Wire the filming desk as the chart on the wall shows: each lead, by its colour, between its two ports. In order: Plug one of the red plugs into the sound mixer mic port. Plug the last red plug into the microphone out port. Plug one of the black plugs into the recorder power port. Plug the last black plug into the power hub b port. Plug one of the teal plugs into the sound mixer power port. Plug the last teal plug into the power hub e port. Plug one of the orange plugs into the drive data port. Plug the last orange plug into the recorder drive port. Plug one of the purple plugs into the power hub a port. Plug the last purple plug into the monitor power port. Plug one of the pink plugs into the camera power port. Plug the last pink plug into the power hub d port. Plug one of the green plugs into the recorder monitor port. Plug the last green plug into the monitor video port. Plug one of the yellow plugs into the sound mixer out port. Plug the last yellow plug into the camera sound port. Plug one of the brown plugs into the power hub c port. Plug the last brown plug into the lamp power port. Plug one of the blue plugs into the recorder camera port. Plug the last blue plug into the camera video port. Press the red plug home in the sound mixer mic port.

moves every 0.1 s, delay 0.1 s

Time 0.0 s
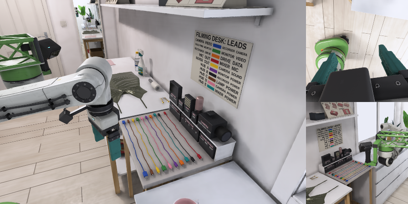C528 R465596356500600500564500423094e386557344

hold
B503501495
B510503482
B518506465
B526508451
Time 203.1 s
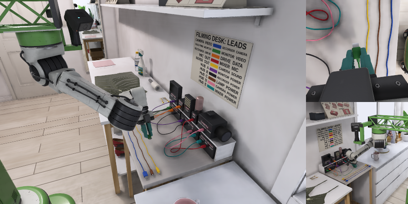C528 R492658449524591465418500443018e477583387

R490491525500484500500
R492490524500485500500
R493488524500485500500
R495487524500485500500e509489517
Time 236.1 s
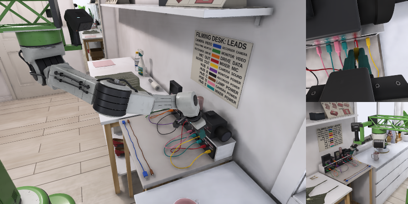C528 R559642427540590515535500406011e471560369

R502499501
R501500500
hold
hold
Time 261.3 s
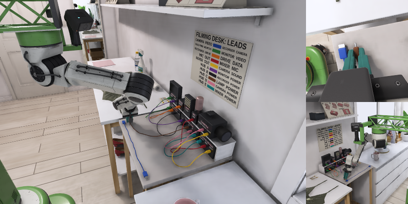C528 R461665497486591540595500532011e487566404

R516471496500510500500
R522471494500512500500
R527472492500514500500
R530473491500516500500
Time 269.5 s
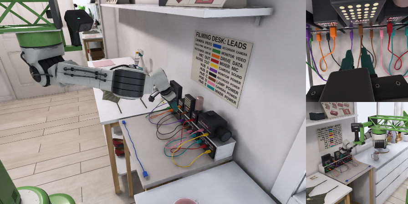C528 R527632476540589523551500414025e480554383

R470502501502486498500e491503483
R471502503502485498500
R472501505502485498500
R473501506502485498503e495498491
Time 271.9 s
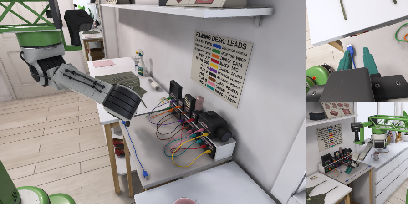C528 R457656491481572566596500528028e476571378

R484519505502493501500
R490512503501496500500
R496506501500498500500
hold
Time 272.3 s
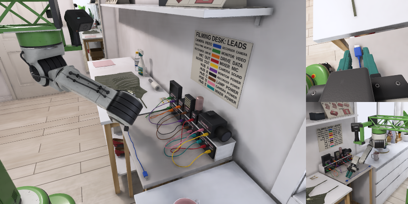C528 R452662493476571566594500534028e477576382

R500500500500500500500
hold
hold
R500501501
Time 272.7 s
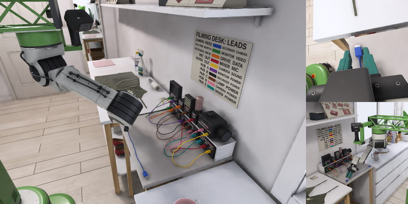C528 R452662493476571566594500535028e477576382

R499504503
R498508505500499500500
R498511505
R498512504
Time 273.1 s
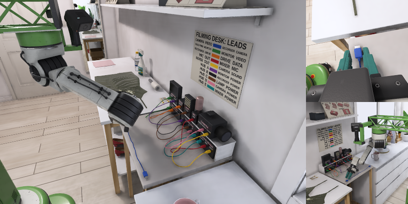C528 R452665495475571566594500535028e477579384

R499511503
R500508502
R500505501
hold
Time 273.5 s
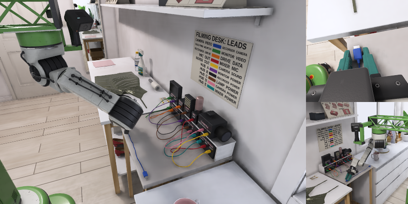C528 R452669496475571566594500535028e476583385

hold
hold
R500500500500500500472
hold
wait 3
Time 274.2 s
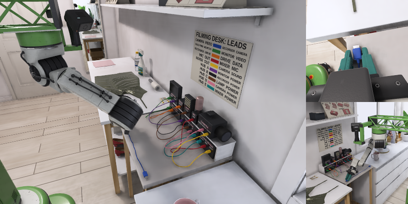C528 R452669496475571566594500535019e476583385

hold
hold
hold
R501493500500501500500
R503486500500503500500
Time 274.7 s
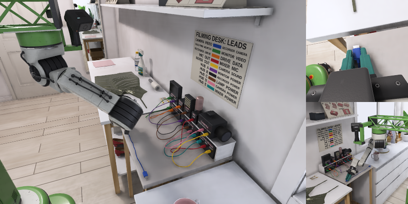C528 R452668496475571566594500535018e476582384

R506480500500505500500
R509476501500507500500e497491489
R513475500500510500500
R515477499500512500500
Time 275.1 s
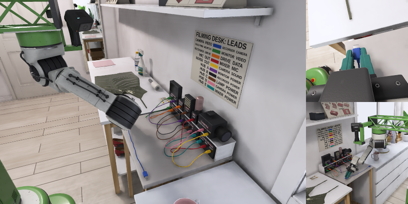C528 R456658496482571568597500525018e475579379

R516479499500514500500
R517482499500515500500
R518484498501516500500
R519486498501517500500
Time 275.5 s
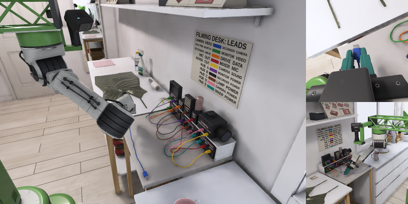C528 R463651495498571571600500503018e468584372

R520488497500517500500
R521489496500517500500
R520490497500517499500
R519493497500516499500
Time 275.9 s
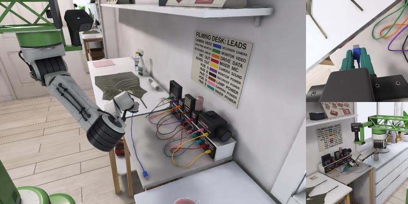C528 R471646493513571570598501481018e462591369

R519494497500515500500
R519495497500515500500
R519495496500516500500
R519496495500516500500e493515506
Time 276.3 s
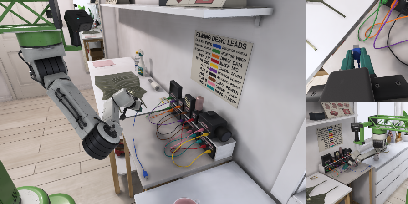C528 R480644492531571564590501456018e456602369

R519496495500515500500
R519497496500515499500
R518497496500515500500
R519497496500516500500
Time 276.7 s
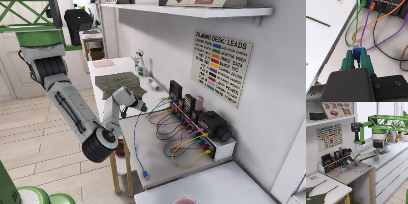C528 R488642490544571556578501437018e454608373

R521498496499516500500
R522498497499515499500
R523500498500516499500
R525504499500517500500e502514520
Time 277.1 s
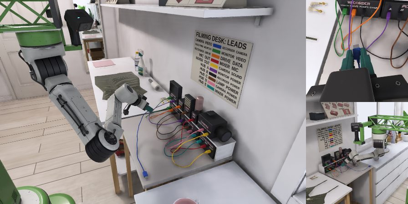C528 R498642488556571543561500421018e454614380

R526510500500517500500
R528516501500517499500
R529520503500514499500e502512522
R528521505500509500500
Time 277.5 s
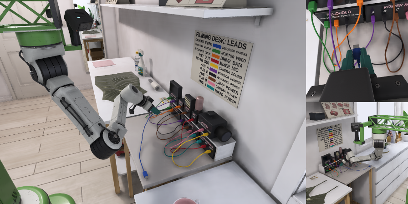C528 R510648488565571529541500409018e455620390

R525520506500505500500
R521520507500503500500
R515515506
R509509504
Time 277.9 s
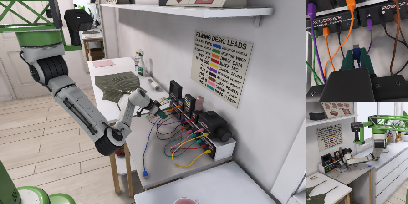C528 R519656491566571525535500406018e456622396

R504504502
hold
hold
hold
R502501501
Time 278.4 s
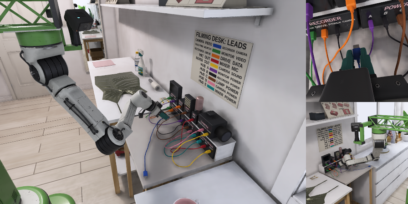C528 R520657491566571525536500407018e456622396

R504502503
R507505505
R510506507e507498508
R512505508
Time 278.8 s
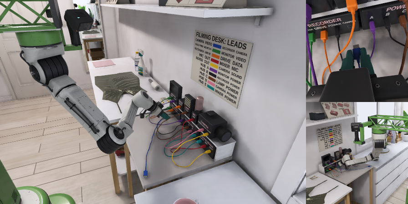C528 R523660493566571525536500407018e458621398

R514503508
R514502508
R514501509
R513500507
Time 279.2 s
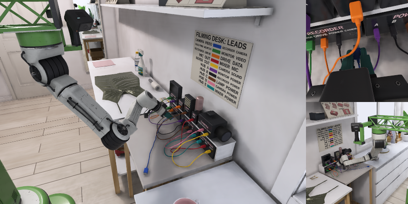C528 R529661497566571525536500407018e461620403

R511499506e508494507
R508499504
R505500502
R502500501
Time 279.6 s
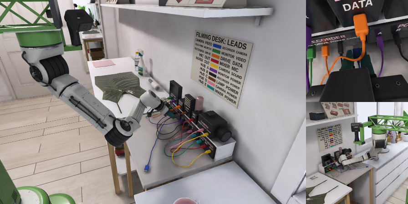C528 R533661499566571525536500407018e463619405

hold
R500499500
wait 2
R501500500
R503500501
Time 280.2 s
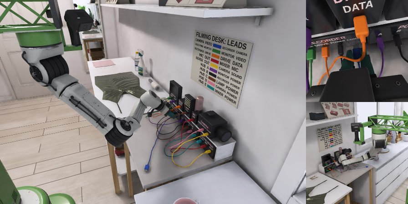C528 R533661499566571525536500407018e464618405

R504499502
R504499502
R504499502
R504499501
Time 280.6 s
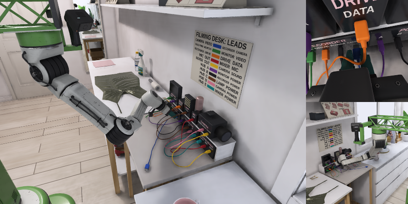C528 R535661500566571525536500407018e464618406

R504499501
R504499501
R504499501
R505499502
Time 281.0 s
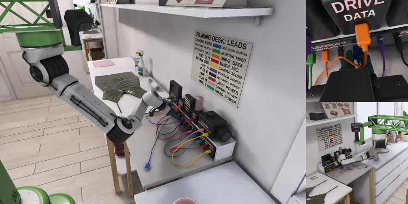C528 R536661500565571525536500407018e465617407

R506499502
R506499502
R506499502
R505498502
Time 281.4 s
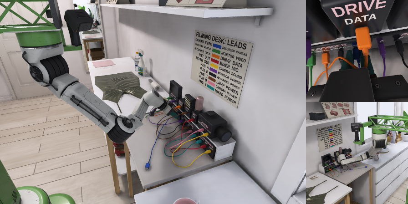C528 R537661500565572525536500407018e465617408

hold
hold
R502498501
R500498500
R499499500
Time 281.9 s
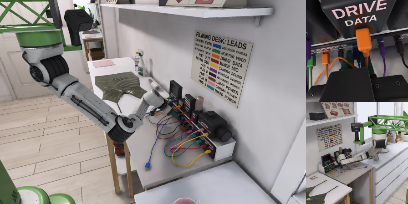C528 R537661500565572525535500406018e466617408

R498499499
hold
hold
R499499500500500500514
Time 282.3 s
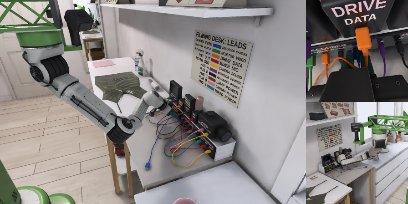C528 R537661500566571525536500407018e465618408

R499499500500500500509
hold
hold
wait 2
R500500500
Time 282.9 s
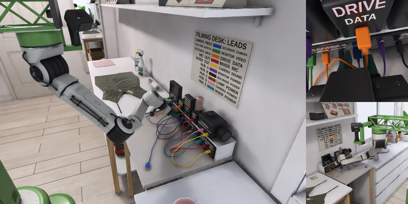C528 R537661500566571525536500407027e465618407

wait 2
R496496498e501497497
R490491496
R481486492
R474484489500501501500
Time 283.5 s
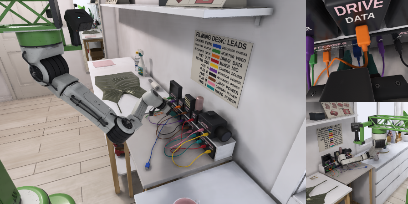C528 R534658499566571525536500407027e464618404

R470482486499501502500e494501483
R470482484498501503500
R475480480498503505500
R481478477497506508500
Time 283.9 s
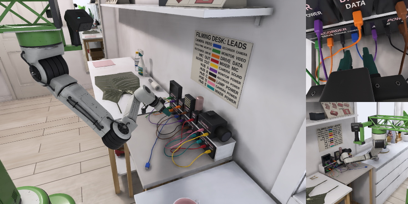C528 R521651493564573523534500406027e461618398

R486478471497510510500e503493492
R489479467497513511500
R492482465497514510500
R494486466498515510500
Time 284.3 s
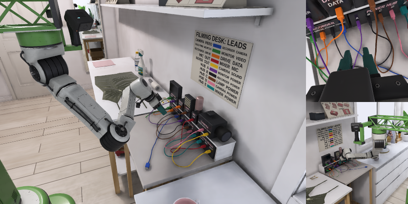C528 R515642480556582512520501402027e461616394

R494492468498515509500e497500495
R495497470499514507500
R496500470499514506500e494503492
R497501471500514506500e497498489
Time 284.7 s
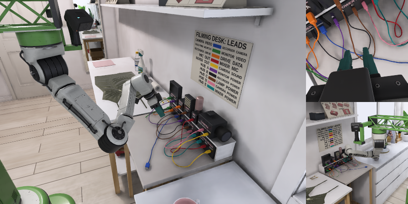C528 R513639469548588501501500400027e459617392

R498501471500514505500e499491484
R498501471500515505500e500488482
R498502471501515505500e499488482
R500502471501515504500e499488481
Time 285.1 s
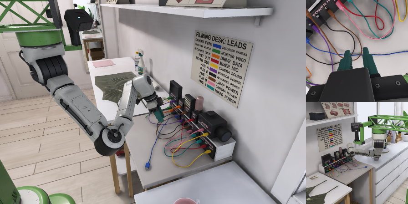C528 R512640455539592491477500403027e458613384

R500501472501515504500e499487482
R499501473501515504500e499487482
R499501474501515503500e498487482
R498501475501515503500e497487483
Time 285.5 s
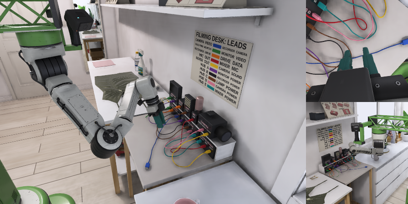C528 R511641443531594485456500410027e457608376

R497501477501515503500e497487484
R495502479501515502500e497487485
R494502482501515501500e498488486
R494502483501515501500e498488487
